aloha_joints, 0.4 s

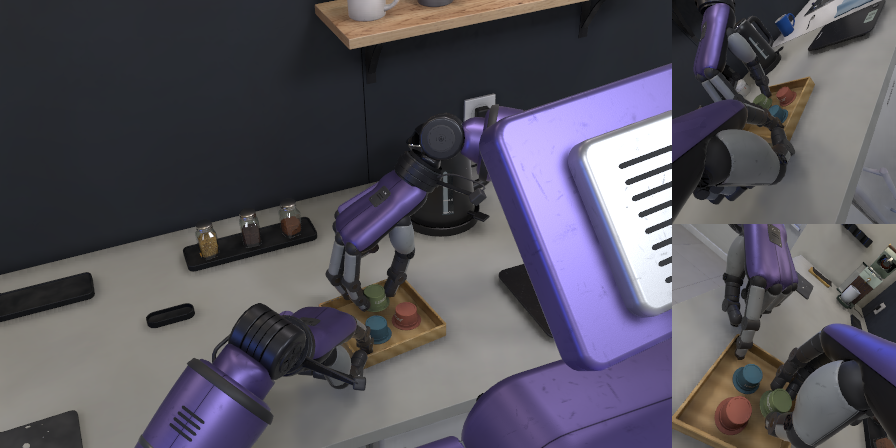R joints 89 12 -80 70 105 -64 -39, 794 108 52, 1 4 -100, -4 100 4, 34, tips 26 51 217, 42 112 220, 10 111 219, -18 75 98, -39 73 89. L joints 39 51 -31 136 55 -80 23, 608 255 8, 7 -5 -100, -80 60 -9, 0, tips 57 -137 165, 51 -192 212, 9 -70 112, -18 -66 102, -39 -66 96. Torso joints 404. Camera -354 505 1069, 79 -23 -57, -32 -94 -7
[0.675, 0.895, -0.545, 2.368, 0.965, -1.388, 0.406, 0.00, 0.057, -0.137, 0.165, 0.051, -0.192, 0.212, 0.009, -0.070, 0.112, -0.018, -0.066, 0.102, -0.039, -0.066, 0.096, 1.559, 0.205, -1.397, 1.230, 1.832, -1.125, -0.678, 0.20, 0.026, 0.051, 0.217, 0.042, 0.112, 0.220, 0.010, 0.111, 0.219, -0.018, 0.075, 0.098, -0.039, 0.073, 0.089, 0.404]

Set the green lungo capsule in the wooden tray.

[0.706, 0.876, -0.574, 2.351, 0.971, -1.441, 0.407, 0.00, 0.057, -0.137, 0.165, 0.050, -0.184, 0.215, 0.009, -0.070, 0.111, -0.018, -0.066, 0.102, -0.038, -0.066, 0.096, 1.534, 0.208, -1.399, 1.234, 1.814, -1.109, -0.685, 0.11, 0.028, 0.064, 0.214, 0.041, 0.103, 0.218, 0.010, 0.106, 0.217, -0.018, 0.075, 0.098, -0.038, 0.073, 0.089, 0.404]
